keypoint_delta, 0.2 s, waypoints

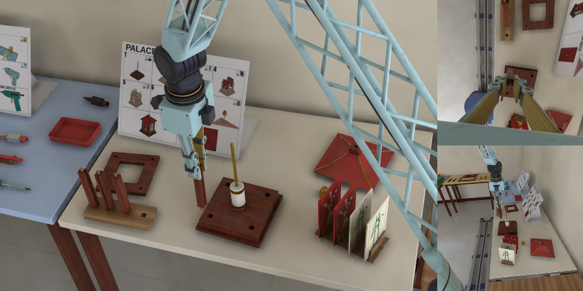R -164 1086 1046, -2 100 1, 39 0 92, 19. Base. Camera 1318, -7 70 72, 99 10 0

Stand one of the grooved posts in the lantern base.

R509507498514500515499500481 B500500500
